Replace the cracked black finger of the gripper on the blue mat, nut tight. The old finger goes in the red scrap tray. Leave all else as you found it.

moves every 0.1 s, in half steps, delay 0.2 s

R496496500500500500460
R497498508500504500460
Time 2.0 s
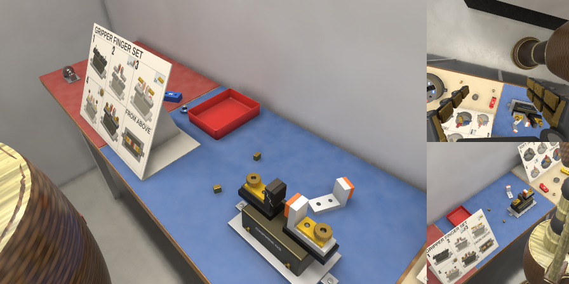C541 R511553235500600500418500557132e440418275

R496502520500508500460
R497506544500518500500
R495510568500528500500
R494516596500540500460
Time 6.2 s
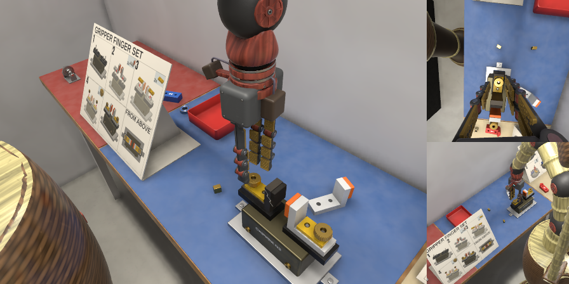C541 R509598343500600500567500574038e462438323

hold
hold
hold
R498498498500500500476
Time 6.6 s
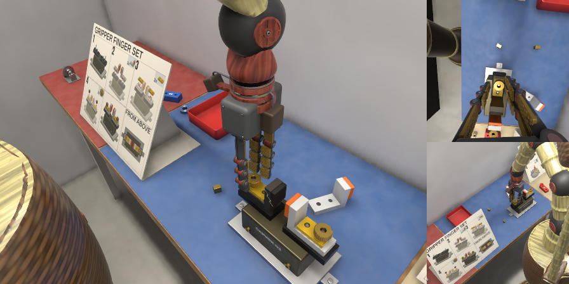C541 R509601343500600500567500574038e463439323

hold
hold
R496496500
hold
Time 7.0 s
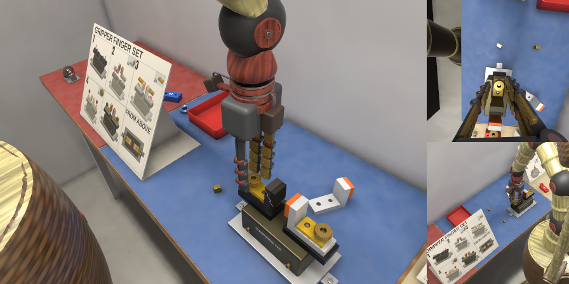C541 R509602343500600500567500574033e464439323

hold
hold
hold
R492496497500478500500
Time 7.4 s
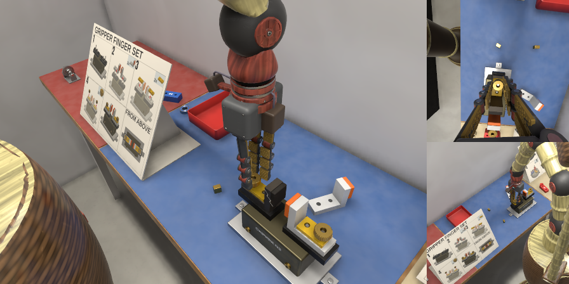C541 R509602343500600500567499574026e464439323

R492496497500434500500
R492494497500398500500
R494494498500386500500
R494494498498384500500
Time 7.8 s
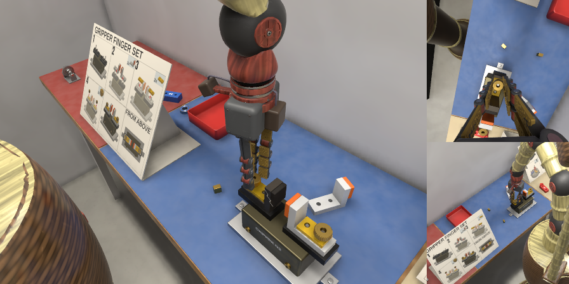C541 R509602343500600500534499594026e463439323

R494494498498384500500
R494494500498384500500
R494494500498384502500
R492494499498382502500
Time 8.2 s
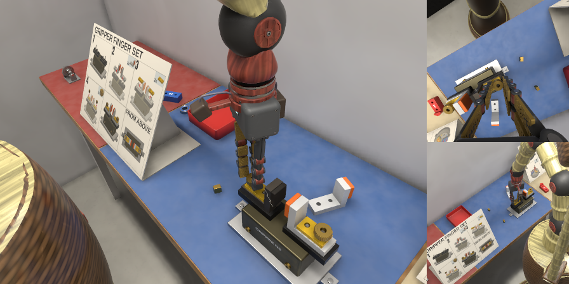C541 R509601343501600501456500590026e463439323

R492494499498382500500
R492494499500384500500
R492496497500384500500
R492496497500384500500
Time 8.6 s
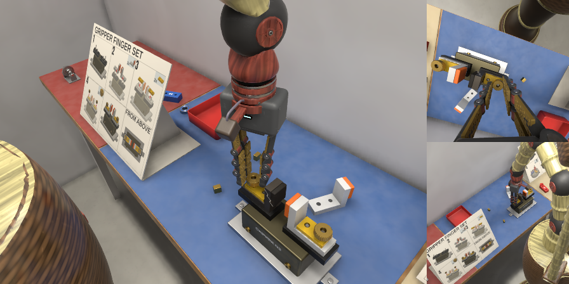C541 R509601343500600500405500530026e463439323

R490496497500384500500
R490496497500384500500
R490496497500384500500
R490496497500382500500
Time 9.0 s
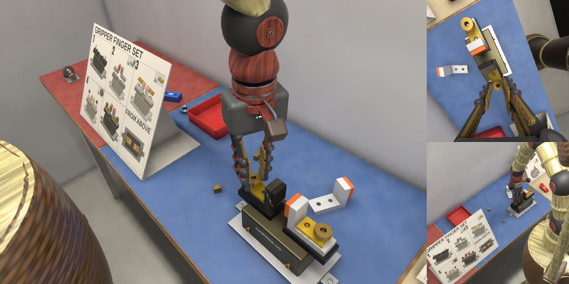C541 R509601343500600500412500453026e463439323

R490496497500382500500
R490496497500384500500
R490496497500384500500
R490496497500408500515
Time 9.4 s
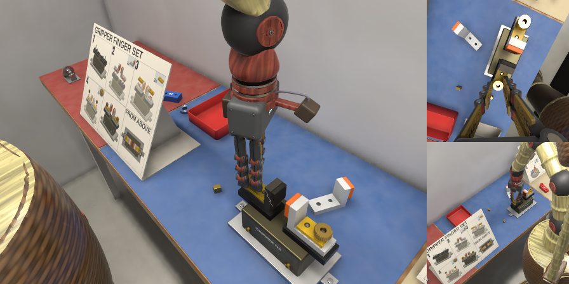C541 R510601343500600500473500404026e463439323

R490496497500450500509
hold
hold
hold
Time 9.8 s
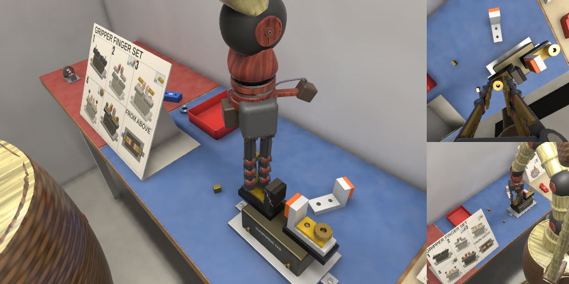C541 R510601343501600500515500401026e463439323

hold
hold
R500498500
hold
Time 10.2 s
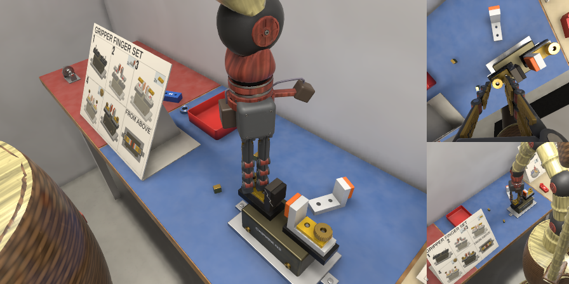C541 R509601342500600500515500401035e463439323

hold
hold
hold
hold
hold
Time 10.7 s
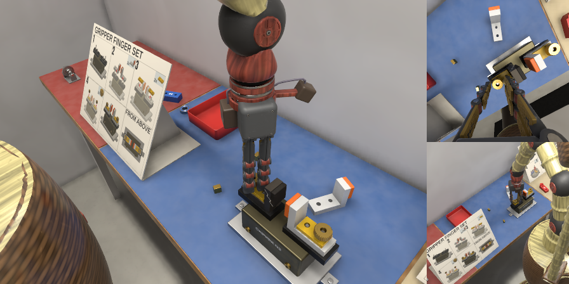C541 R509601343500600500515500401035e463439323

R498496500
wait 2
R496496500500546500500
R496496500500592500500
R498496500500616500500
R498496500500616500500
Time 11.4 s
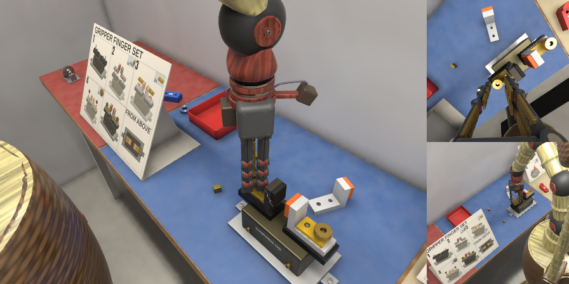C541 R509601343500600500485500401035e463439323

R498496500500618500500
R496496498500618500500
R496496498500618500500
R496496500500618500500
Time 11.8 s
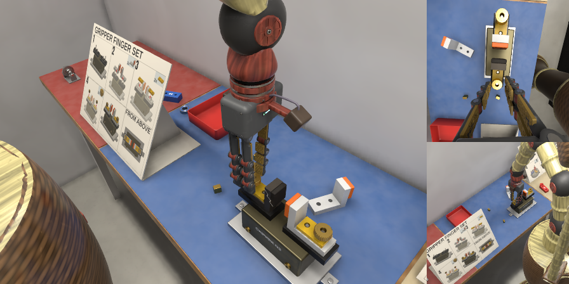C541 R509601343500600500417500444035e463439323

R498496500500618500500
R498498500500618500500
R498498498500618500500
R496498498500618500500
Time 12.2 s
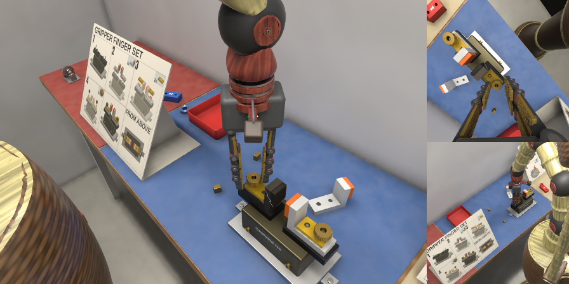C541 R509601343500600500403500523035e463439323

R496496500500618500500
R496496500500618500500
R498494500500618500500
R498496500500618500500
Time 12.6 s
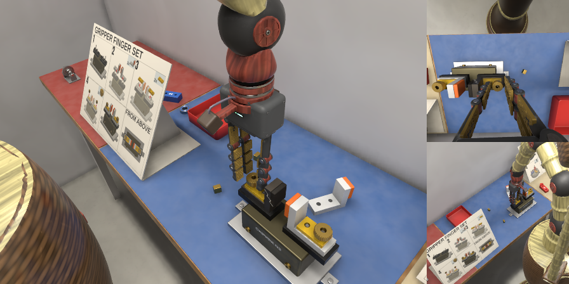C541 R509601343500600500451500587035e463439323

R498496500500618500500
R496498500500618500500
R496496500500618500500
R496496500500618500500
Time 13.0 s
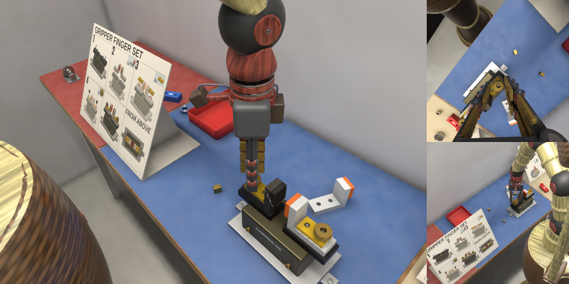C541 R509601343500600500531500595035e463439323

R498496500500618500500
R498498500500618500500
R498498500500618500500
R496496500500618498500
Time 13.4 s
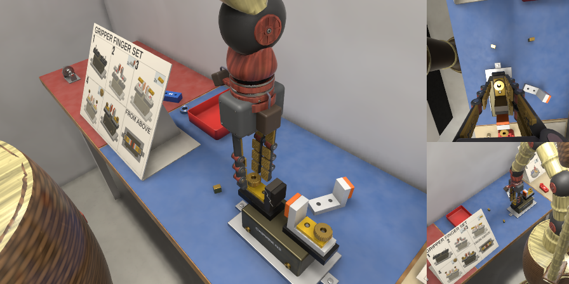C541 R509601343500600500591500541035e463439323

R496496498500616498500
R496496500500616500500
R498496500500618500500
R500496500500612500500
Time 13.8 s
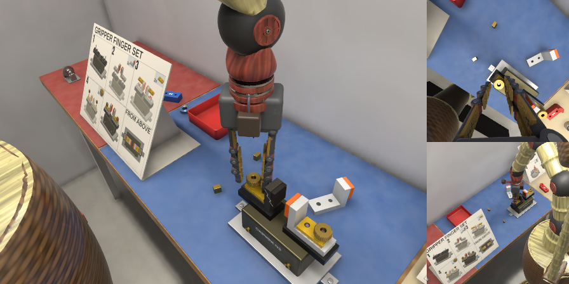C541 R509601343500600500592500461035e463439323

R498496500500572500500
hold
R496496500500504498500
R498498500500500498479
